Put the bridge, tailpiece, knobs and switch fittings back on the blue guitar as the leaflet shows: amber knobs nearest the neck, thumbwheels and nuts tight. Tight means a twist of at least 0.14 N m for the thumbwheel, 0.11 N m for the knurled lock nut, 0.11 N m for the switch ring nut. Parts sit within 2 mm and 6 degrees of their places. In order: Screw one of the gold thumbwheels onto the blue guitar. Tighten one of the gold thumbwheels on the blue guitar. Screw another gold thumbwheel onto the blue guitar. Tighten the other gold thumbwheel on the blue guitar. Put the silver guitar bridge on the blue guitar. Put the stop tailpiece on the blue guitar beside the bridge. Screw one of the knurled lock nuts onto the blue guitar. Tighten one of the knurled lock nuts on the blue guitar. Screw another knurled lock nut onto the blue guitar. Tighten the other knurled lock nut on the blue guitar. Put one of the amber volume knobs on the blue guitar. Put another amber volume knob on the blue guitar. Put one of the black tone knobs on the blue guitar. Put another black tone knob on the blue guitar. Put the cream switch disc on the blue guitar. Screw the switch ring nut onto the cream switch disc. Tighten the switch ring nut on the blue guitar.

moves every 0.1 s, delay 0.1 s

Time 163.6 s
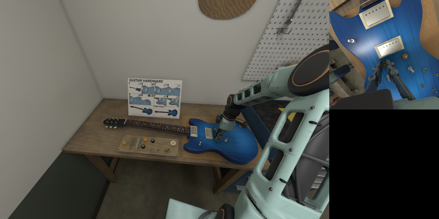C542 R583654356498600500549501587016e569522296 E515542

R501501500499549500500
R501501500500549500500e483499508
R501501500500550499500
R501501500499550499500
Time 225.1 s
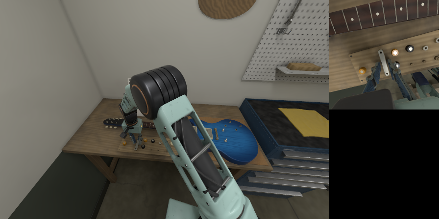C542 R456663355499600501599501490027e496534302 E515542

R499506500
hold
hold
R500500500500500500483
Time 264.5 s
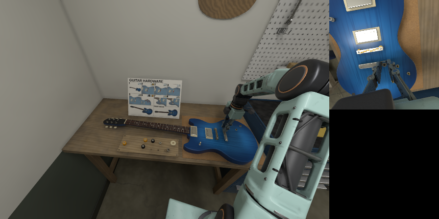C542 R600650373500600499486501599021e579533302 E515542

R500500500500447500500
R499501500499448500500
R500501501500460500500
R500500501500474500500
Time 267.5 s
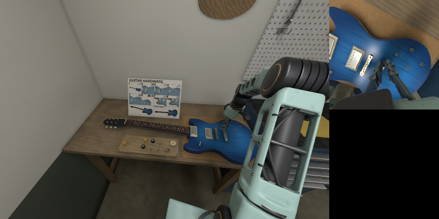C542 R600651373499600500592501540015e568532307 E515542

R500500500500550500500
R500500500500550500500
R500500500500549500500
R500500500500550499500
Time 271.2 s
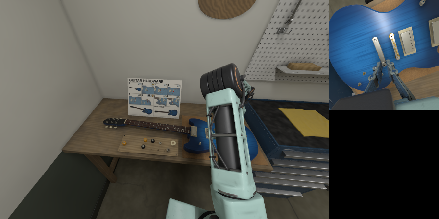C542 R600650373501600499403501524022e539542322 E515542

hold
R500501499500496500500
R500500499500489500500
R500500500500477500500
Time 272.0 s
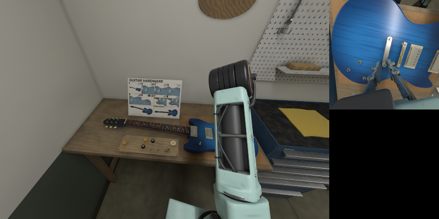C542 R600650373502600500412501452022e545537319 E515542

R500500501500446500500
R500500500499446500500
R500500501499447500500e512496495
R500500501500446501500
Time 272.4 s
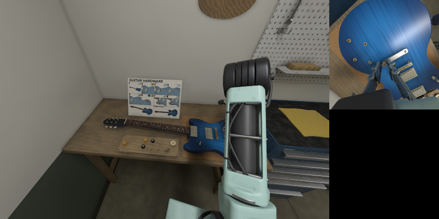C542 R600650373502600500474501403022e551535316 E515542

R500500500500446501500
R500499499500446500500
R499500500500447500500
R500500500500446500500
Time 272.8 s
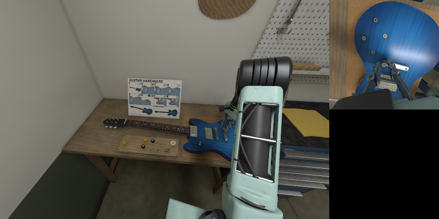C542 R599650373501600501552500415022e557532312 E515542

R501500500500446500500
R501500500500447500500
R500500500499448500500
R500500500499447500500
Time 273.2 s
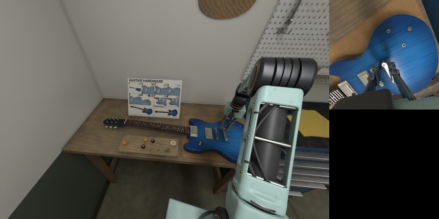C542 R600650373500600501598500479022e564531309 E515542

R500500500500447501500
R500500500500446501500
R500500500500446500500
R500500501500447500500
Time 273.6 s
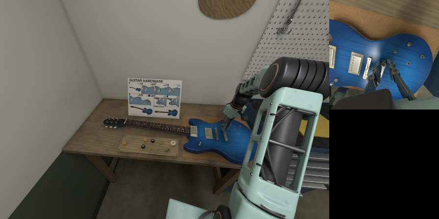C542 R600650373499600500582501557022e570531306 E515542

R500500500500447500500e511501495
R500501500500447500500
R499501500500446500500
R500500500500447500500
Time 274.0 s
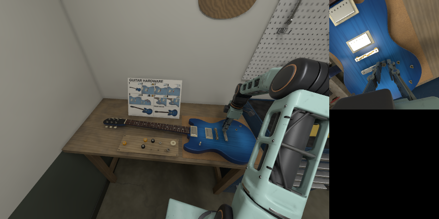C542 R600650373500600499516501599022e576532304 E515542

R501500499500447500500
R500500499500447500500
R500500500500447500500
R500500500500453500500
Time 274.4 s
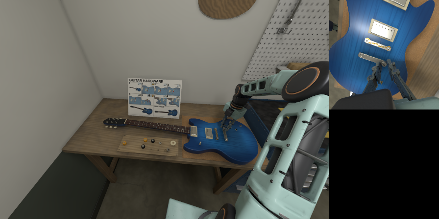C542 R600650373501600499440501580022e582533300 E515542

R501500500500467501500
R500500500500482501500
R500500500500492500500
hold
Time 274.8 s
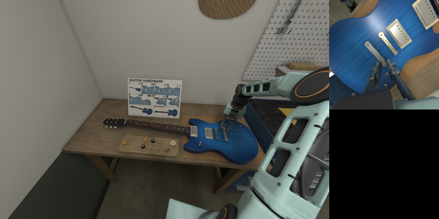C542 R600650373500600499417501555022e585535299 E515542

hold
R500499500500501500489
hold
R500500500
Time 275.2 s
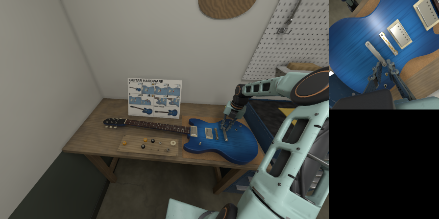C542 R600650373500600499417501556015e585534299 E515542

hold
hold
R501500500500500500495
hold
hold
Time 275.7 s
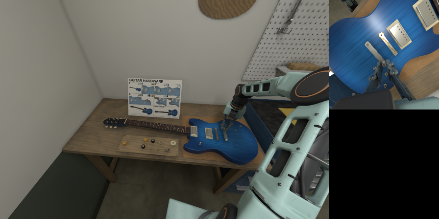C542 R600650373500600499417501556014e585535299 E515542

R501500500500508500500
R501500500500518500500
R500500500500532499500
R500500500500543499500
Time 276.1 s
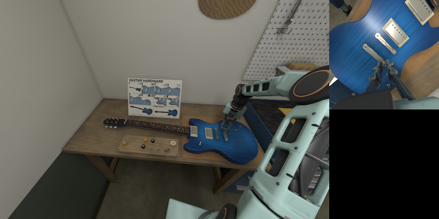C542 R600650373500600499435500576014e583534300 E515542

R500500500500548500500
R500500499499550500500
R500500500499550500500
R500500500500551500500
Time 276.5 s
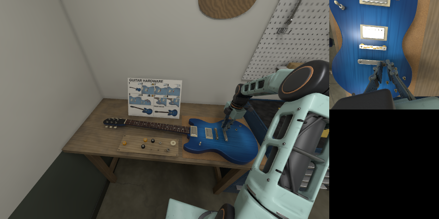C542 R600650373499600499504501600014e577532303 E515542

R500500500500549499500
R500501500500549499500
R500501500500550500500
R500501499500549500500
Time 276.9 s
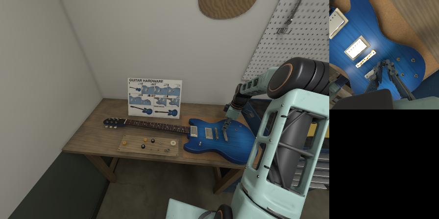C542 R600650373499600500571500570014e572531305 E515542

R500501499499549500500
R500501499499549500500
R499501499500550500500
R499501500500550500500
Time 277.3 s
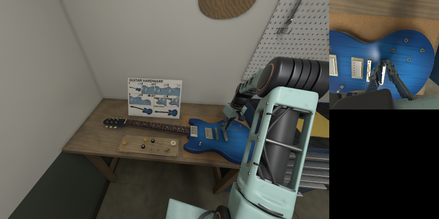C542 R599650373499600501600501503014e566531308 E515542

R499501500500550500500
R500501499499549500500
R500501499500551500500e483503509
R500501499500550500500
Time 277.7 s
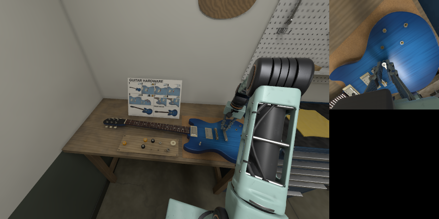C542 R599650373500600501575501434014e559532311 E515542

R500501500500550500500
R500500500499549500500
R500500499499549500500
R500500499500549499500
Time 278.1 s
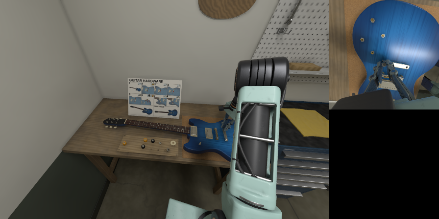C542 R599650373500600501510501400014e553534314 E515542

R500500499500550499500
R500500499500550500500
R500500499500550500500
R500500499499550500500
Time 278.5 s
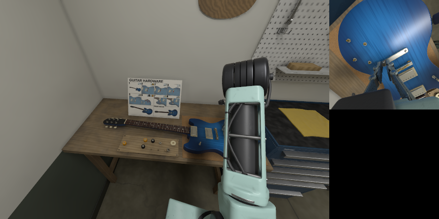C542 R600650373501600501439501421014e548536317 E515542

R500500499499550500500
R500500499500549500500
R500500499500549499500
R500500499499548500500
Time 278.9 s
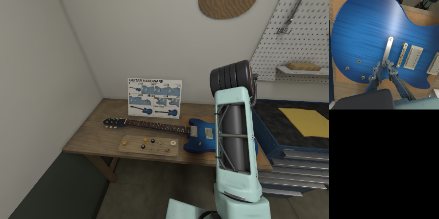C542 R600650373501600500401501484014e542539320 E515542

R500500499499537500500
R499500499500523500500
R499500499500512499500
hold
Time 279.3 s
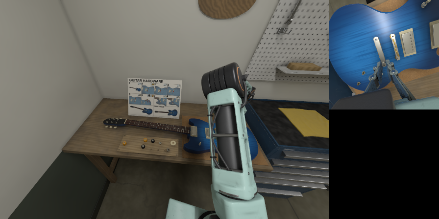C542 R600650373501600500403501524014e539541322 E515542

hold
hold
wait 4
R500500499500499501514
R500500499500499501507
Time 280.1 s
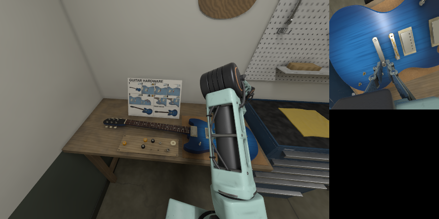C542 R600650373501600500403501525017e539541322 E515542

hold
hold
R500500501499499500500
R500500500500493500500
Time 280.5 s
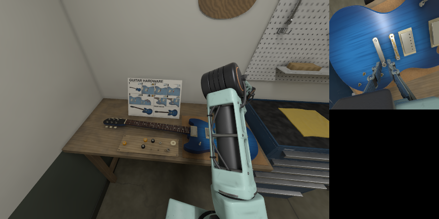C542 R600650373500600499403501524021e540541322 E515542

R500500500500484500500
R500499499500469500500e504496497
R500500500500454500500
R501501500500448500500
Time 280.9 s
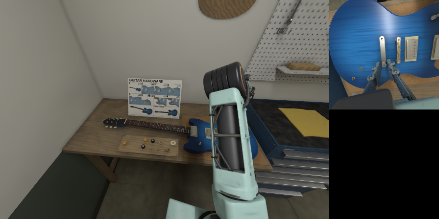C542 R600650373501600499402501480021e542539320 E515542

R501500501500446500500
R500500501500447500500
R500499501500447500500
R500500499500447500500
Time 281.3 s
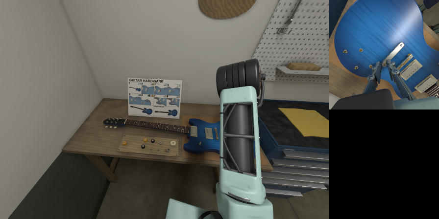C542 R600650373501600500446501416021e548536317 E515542

R499500500500446500500
R499500500500447500500
R500500500500447500500
R501499500500447501500
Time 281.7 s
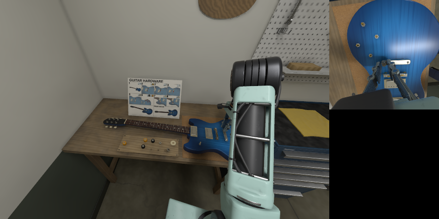C542 R599650373501600501525501403021e554533314 E515542

R500499500499447501500
R500500500500446500500
R500500499500446500500
R500500499500447500500
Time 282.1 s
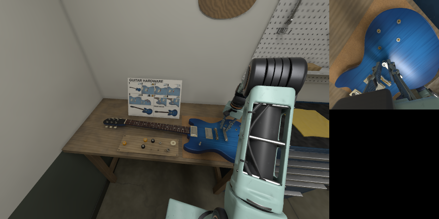C542 R599650373500600501587500451021e561532310 E515542

R500500500500447500500
R500500500500447500500
R500500500500447500500
R500500500500447500500
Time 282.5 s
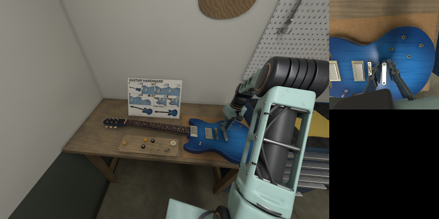C542 R600650373500600501596500529021e568531307 E515542

R499500500500447500500
R500501500499447500500e512501496
R500501500499447500500
R500501501500446500500
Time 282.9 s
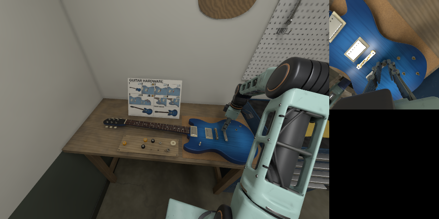C542 R600651373500600499545501589021e573532305 E515542

R501500500500447501500
R501500500500447501500
R501500500500446500500
R500500500500447500500
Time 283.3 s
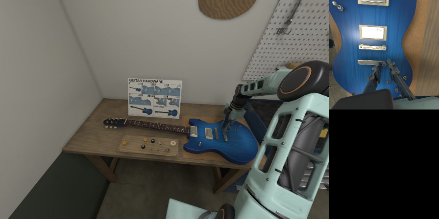C542 R600651373500600499466501594021e580533302 E515542

R500499500500449500500
R501499500500460500500
R500500500500475500500
R500500501500488500500
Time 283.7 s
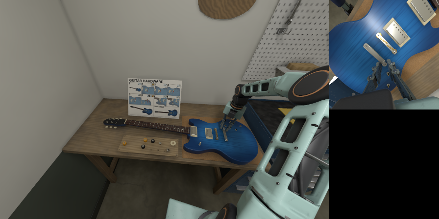C542 R600650373501600499419501559021e585535299 E515542

hold
hold
R500500499500500500489
hold
R500500500
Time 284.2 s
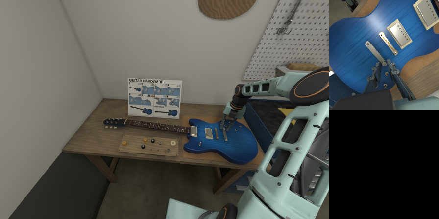C542 R600650373501600499417501556018e585535299 E515542

hold
hold
R501500500500500500495
R501500500500500500504
hold
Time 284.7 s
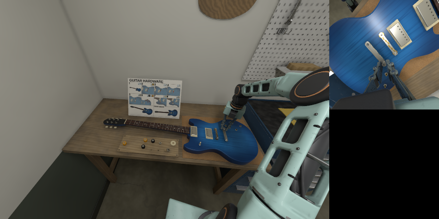C542 R600651373501600499417501556015e586535299 E515542

hold
R500500499500508500500
R500500499500518500500
R500500499500532500500
R500500499500543500500
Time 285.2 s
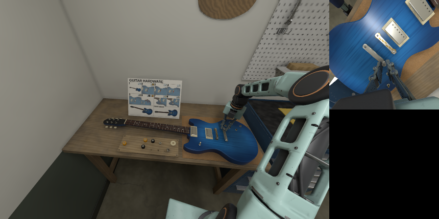C542 R600651373500600499435501576015e583534300 E515542

R499500499500549500500
R499500499500550500500
R499500499499550500500
R499500498499550500500
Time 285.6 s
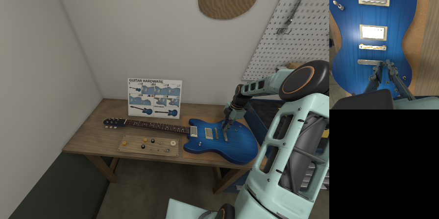C542 R600651373499600500503500600015e578532302 E515542

R499500498499550500500
R499500498499550500500
R499500499499550500500
R498500498499550500500
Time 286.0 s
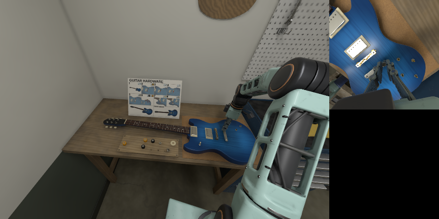C542 R600651373499600500571501571015e572531305 E515542

R498500498500550500500
R499500498500550500500e482500508
R499500498499550500500
R499500498499549500500
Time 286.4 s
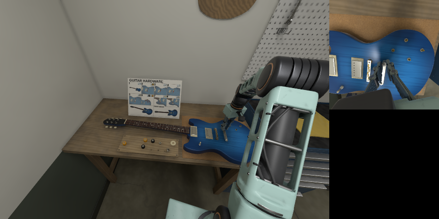C542 R600650373499600501600501504015e565531308 E515542

R499500499499550500500
R499500499499550500500
R499500499500550500500
R499500499500550500500
